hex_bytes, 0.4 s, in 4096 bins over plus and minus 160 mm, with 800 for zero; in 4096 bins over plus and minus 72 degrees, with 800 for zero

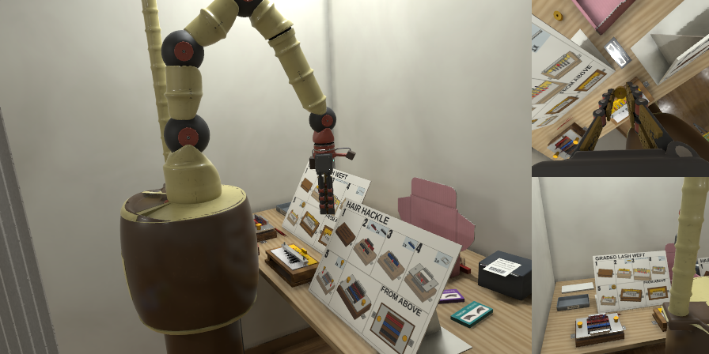R 159 447 1290, 1 100 0, -23 0 -97, 23. Base. Camera 662, -2 25 97, 100 9 0

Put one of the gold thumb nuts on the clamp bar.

527A9DB6D80A7FA76DFFA800800800
